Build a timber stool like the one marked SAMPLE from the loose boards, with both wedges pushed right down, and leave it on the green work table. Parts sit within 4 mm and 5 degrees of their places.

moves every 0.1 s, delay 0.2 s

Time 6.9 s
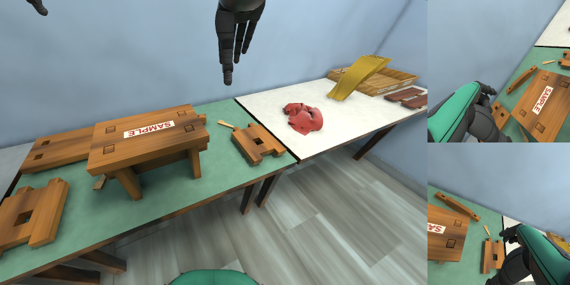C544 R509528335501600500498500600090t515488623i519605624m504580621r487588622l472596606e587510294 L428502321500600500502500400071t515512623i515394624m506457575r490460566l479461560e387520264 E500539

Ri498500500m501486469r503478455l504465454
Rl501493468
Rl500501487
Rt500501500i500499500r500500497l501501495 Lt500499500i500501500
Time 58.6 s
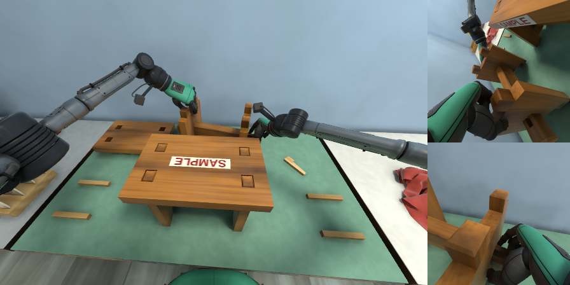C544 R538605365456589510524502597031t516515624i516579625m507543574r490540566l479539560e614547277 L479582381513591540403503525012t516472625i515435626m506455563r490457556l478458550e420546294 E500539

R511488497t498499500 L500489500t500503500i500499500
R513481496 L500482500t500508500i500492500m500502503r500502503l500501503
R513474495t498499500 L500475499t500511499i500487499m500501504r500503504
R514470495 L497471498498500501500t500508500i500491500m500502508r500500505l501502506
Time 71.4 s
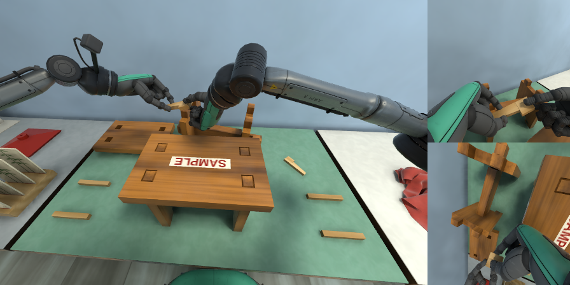C544 R485556343419520555525597502001t515532624i516552626m507543571r490540563l479539556e595539294 L470556349570571489474510404003t517466624i516439625m506455563r490457556l478458551e384538261 E500539

Rm500500497r500500497l500500498 Lt499491498
hold
Rm500500497r500501497l500501498 Lt499493498i501507498
Lt500498499i500502499
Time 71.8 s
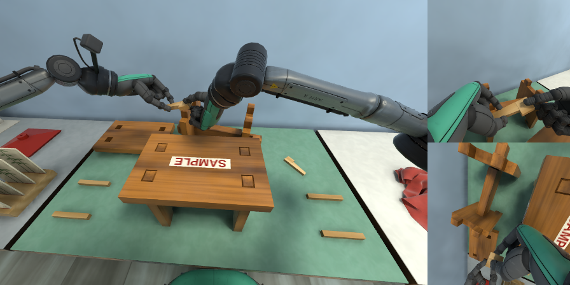C544 R485556343418520554525597502001t515532624i516553626m507543567r491540560l479539554e595539294 L470556349570571489474510404003t516466625i516439625m506455563r490457556l478458551e384538261 E500539

L500499500t500501500i500499500
Rm500501498r499501499l500501499 Lt500501500i500499500
Lt500502500i500498500
Lt500502500i500498500
Rm500501499r500501499l500501499 Lt500506500i500494500m500500502r500501501l500501501
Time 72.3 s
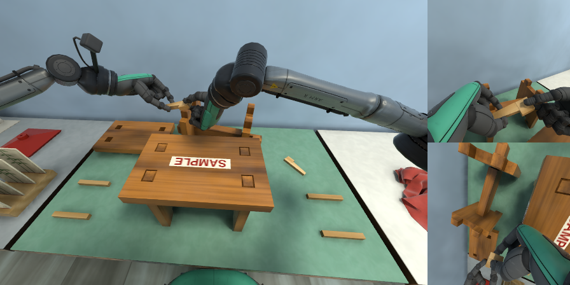C544 R485556343418520554525597502001t515532624i516553626m507544564r490541557l479541552e595539294 L470556349569571489474510404006t516468625i516438625m506455563r490457556l478458551e384538261 E500539

L497497500t499511499i499489500r500501502
L494494501t499513499i499487500m500501507r500500505l501502505
L489489502t499510500m500500506r500501504l501501504
L486485502i500496500m500500506r500502507l501502504
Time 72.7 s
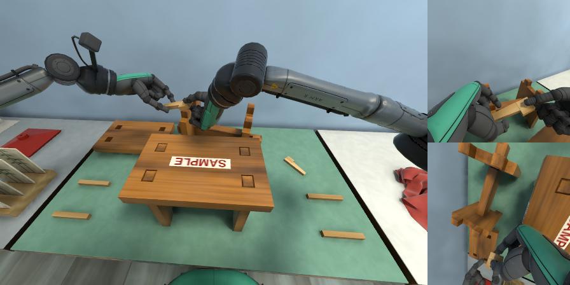C544 R485556343418520554525597502002t515532624i516553626m507545563r490542556l478542551e595539294 L469555349569571489474510404022t515478624i515427625m506456566r490458558l478460553e384538260 E500539

L488487501m500501505r500501505l501502503
L492491501m500501504r500500504
L496495501r500500502l500500502
hold
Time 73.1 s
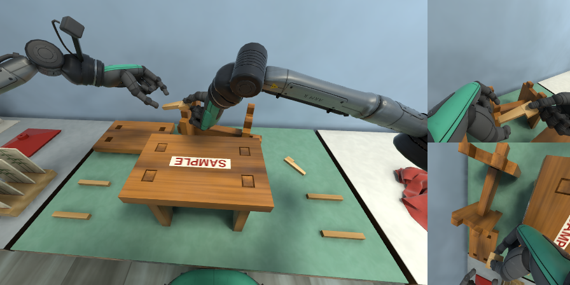C544 R485556343418520554525597502002t515532624i516553626m507545563r490542556l478542551e595539294 L464550350569571489474510404029t515484624i515423625m506457573r490460565l479462558e383537259 E500539

hold
Ll500499501
R501499500 L500500499
R506499501501498497500 L500500498500499501500
R514498503503494494500 L499499498501498502500
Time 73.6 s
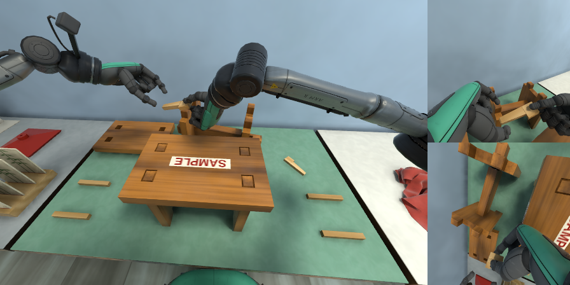C544 R485556343418520554525597502002t515532624i516553626m507545563r490542556l478542551e595539294 L463549350569571489474510404029t515484625i515423625m506457574r490460566l479461559e383537259 E500539

R526496507506489490500 L498498496503497504500
R537493510508486486500 L497498494504495506500
R544489512509483483500 L497498492504494507500
R548486513509482482500 L496498492504494507500
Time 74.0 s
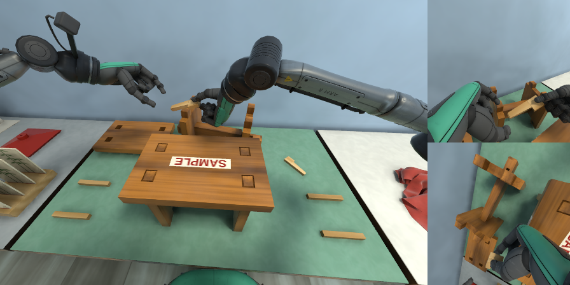C544 R493555345415526546535593512002t515532624i516553626m507545563r490542556l478542551e599537292 L463549349567574493477512403029t515484625i515423625m506457574r490460566l478461560e383536258 E500539

R549483513509482482500 L496497492504494507500
R549481513510482482500 L496498493504494508500
R549481513510482482500 L496498493504495508500
R549483513509482481500e512487486 L496499492503495508500
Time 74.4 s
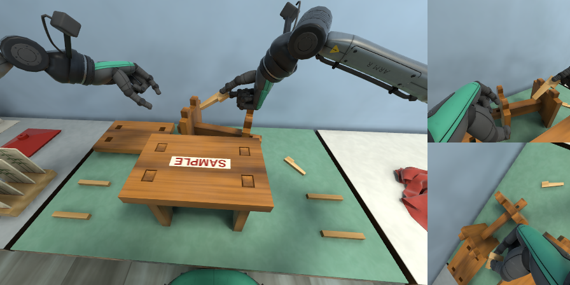C544 R514549351414543527551578536002t515532624i516553626m507545563r490542556l478542551e609533284 L461549346558581504485516402029t515484625i515423625m506457574r490460566l478461560e380534253 E500539

R547486513509481481500 L496498492504494507500
R544490512510481482500 L496498493504494507500
R541498510510482482500 L496499493504494508500
R537503510510482482500 L497498493504494508500
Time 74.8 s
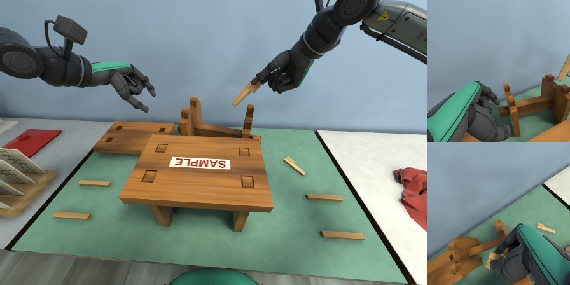C544 R535544357423563512555557561002t515532624i516553626m507545563r490542556l478542551e615529279 L458549343548587514492520402029t515484625i515423625m506457574r490460566l479461560e379533250 E500539

R532513509510482481500 L497498492504494508500
R527523508510482481500 L497499492504494507500
R521534506510483482500 L496499493504494507500
R514543504509483483500 L497499494503495507500
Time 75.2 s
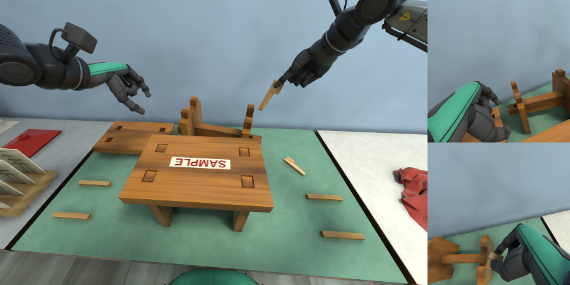C544 R552550361443582503545529585002t515532624i516553626m507545563r490542556l478542551e619530274 L456549340534591524499526403029t515484625i515423625m506457574r490460566l479461560e378532247 E500539

R507545503508486486500 L498499495502496506500
R502542503506490490500t505529488r500501500 L499499496502497505500
R499530501503495495500 L499500497
R498516500
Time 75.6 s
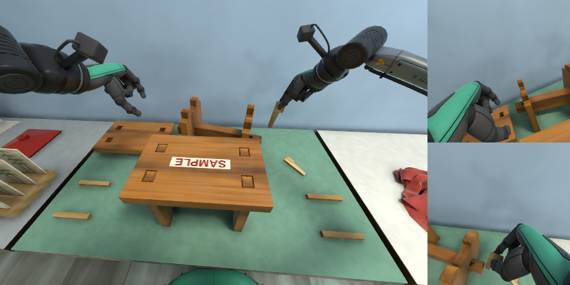C544 R557567363459591502531512594002t515532624i516553626m507545563r490542556l478542551e621534271 L455548338525592529503530405029t515484625i515423625m506457574r490460566l479461560e378532247 E500539

R498507500
hold
hold
hold
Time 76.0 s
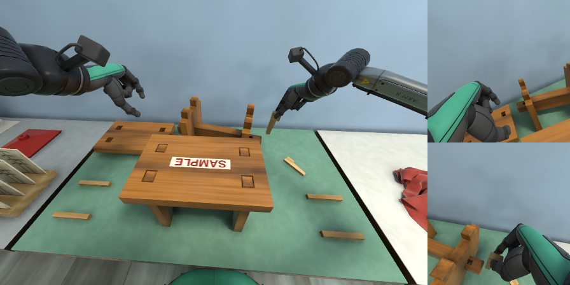C544 R556573363461592503529509595002t515532624i516553626m507545563r490543556l478542551e621536271 L454548338524592530503530405029t515484625i515423625m506457574r490460566l478461560e378532247 E500539

R495500501
R489502502501499499500
R480505505
R474507506501499499500
R474508506e489500515
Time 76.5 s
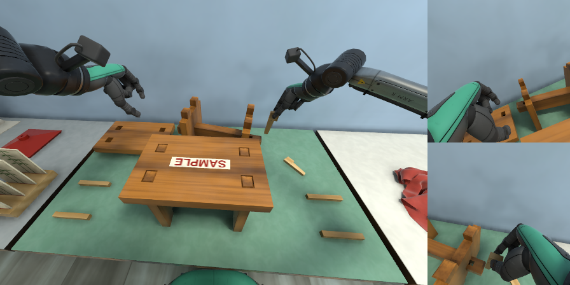C544 R554574363462592503528509596002t515532624i516553626m507545563r490543556l478542551e620537272 L454548338524592530503530405029t515484625i515423625m506457574r490460566l479461560e378532247 E500539

R479508505501499500500
R486508504501499500500 L500499500
R493509502
R497509500
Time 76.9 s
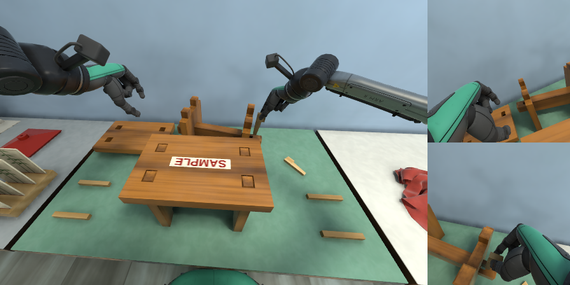C544 R544577366462593503527507596002t515532624i516553626m507545563r490543556l478542551e615537278 L454548337524592530503530405029t515484625i515423625m506457574r490460566l479461560e379532247 E500539

R499508500
R499507500
R499507500
R499505500
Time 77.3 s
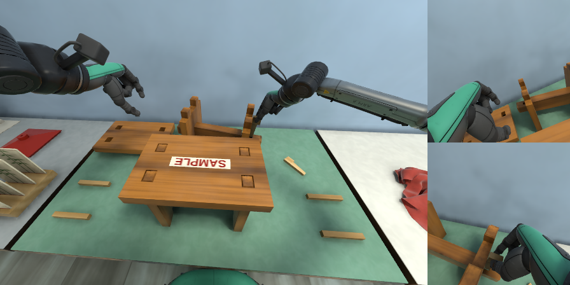C544 R542581366462593504526507596002t515532624i516553626m507545563r490543556l478542551e614539279 L454548338524592530503530405029t515484625i515423625m506457574r490460566l479461560e378532247 E500539

R500503500
hold
hold
hold
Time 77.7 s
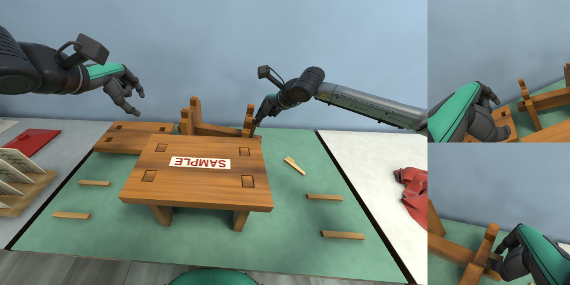C544 R541583366462593504526507596002t515532624i516553626m507545563r490543556l478542551e614539279 L454548338524592530503530405029t515484625i515423625m506457574r490460566l479461560e378532247 E500539

R500502500
R499506500
R498511500
R497515501t506529488i506471486
R497517501
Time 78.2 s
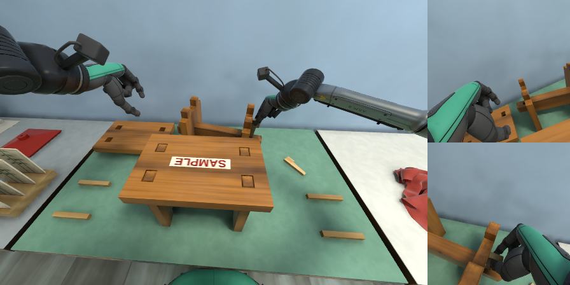C544 R541585366462593504526507596002t515532624i516553626m507545563r490543556l478542551e614540280 L454548338524592530503530405029t515484625i515423625m506457574r490460566l479461560e378532247 E500539

R498518500500500499500
R498518500
R498517500
R499514500
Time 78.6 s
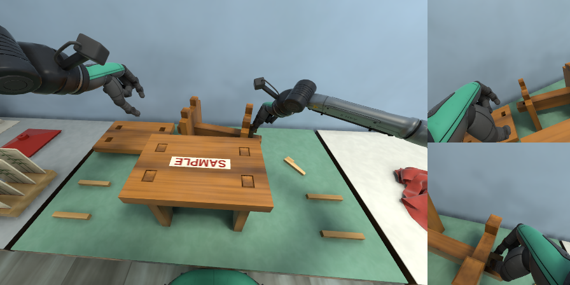C544 R541592367463593504526507596002t516532624i516553626m507545563r490543556l478542551e613542280 L454548338524592530503530405029t515484625i515423625m506457574r490460566l479461560e378532247 E500539

R499512500
R499510500
R499511500
R499512500
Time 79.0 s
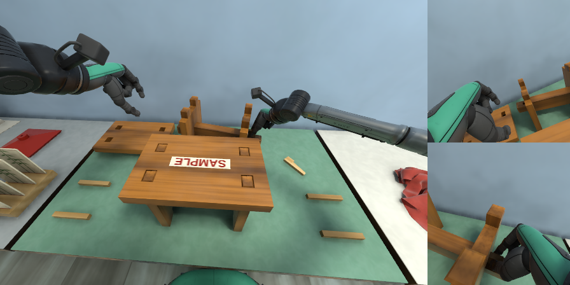C544 R540597367463593504526506596002t516532624i516552626m507545563r490543556l478542551e612545280 L454548338524592530503531405029t515484625i515423625m506457574r490460566l479461560e378532247 E500539

R499513501
Rt502529488i506471484
R499513500
hold
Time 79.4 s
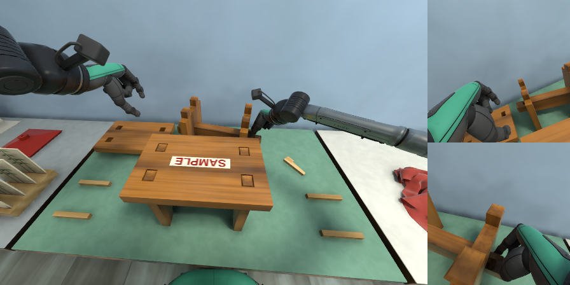C544 R540598368463593505526506596002t516531624i517551626m507545563r490543556l478542551e612545281 L454548338524592530503531405029t515484625i515423625m506457574r490460566l479461560e378532248 E500539

hold
R499511499t502523492i504479490
Rt500508498i501493497
Rt500499500i500501500
Rt500499500i500501500
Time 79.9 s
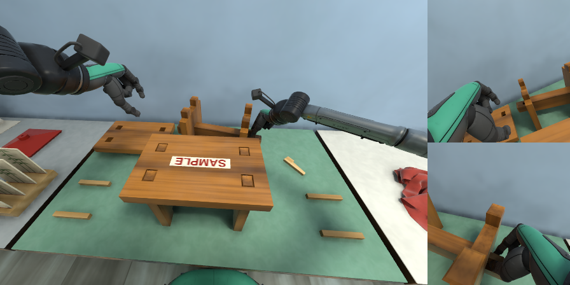C544 R540598368462593505526506596003t516530624i517551625m507545563r490543556l478542551e612545281 L454548338524592530503531405029t515484625i515423625m506457574r490460566l479461560e378532248 E500539

R499503500t500498500i500501500
R500500499t500499500i500502500
R501498499t500496500i499508500m500500502r500499501l500499501
R504494499t500492499i498518499m500501504r500498504
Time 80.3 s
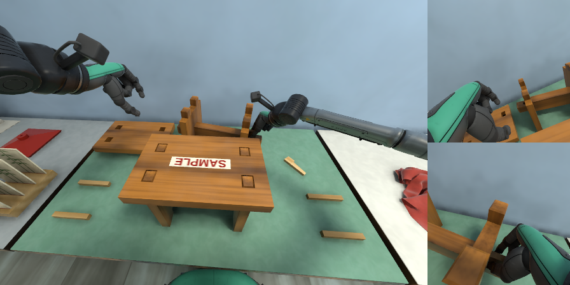C544 R540600367463593504526507596006t516528625i517552625m507545563r490543556l478542551e612545280 L454548337524592530503530405029t515484625i515423625m506457574r490460566l479461560e378532247 E500539

R509486498t500488500i499523499m500499504l500498505
R512480497t499489500i499518500m500498507r500499507l500499504
R513477497t500494500i500508501m499500505
R512478497t500499500m499500505r500500504l501499503
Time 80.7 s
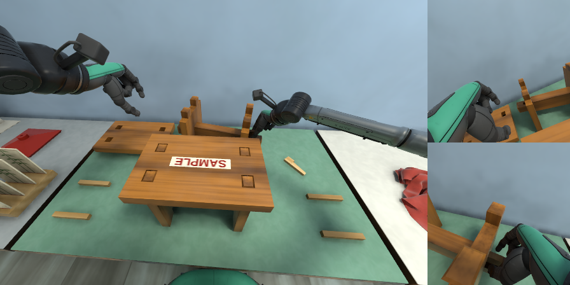C544 R543596366463593504526507596026t515518624i515573625m507545567r490541560l478540554e614543278 L454548337524592530503530405029t515484625i515423625m506457574r490460566l479461560e379532247 E500539

R510484498t500502500m500500504r500500502
R506490499l501499503
R503495499
hold
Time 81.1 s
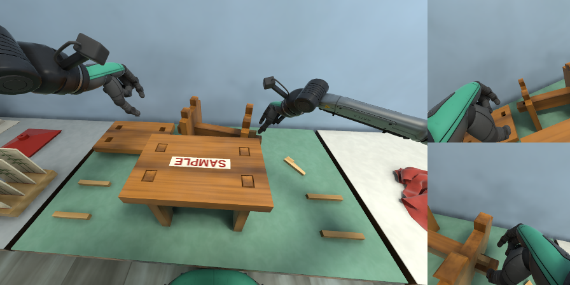C544 R547589365463593504527507596031t515515624i515578626m506544573r490540565l479539557e616541276 L454548338524592530503530405029t515484625i515423625m506457574r490460566l479461560e378532247 E500539

R500499500
Rl500501501
R501500500499501500500
R506504497498503498500 L500500499499501500500
R512508494497506496500 L499500498497502499500
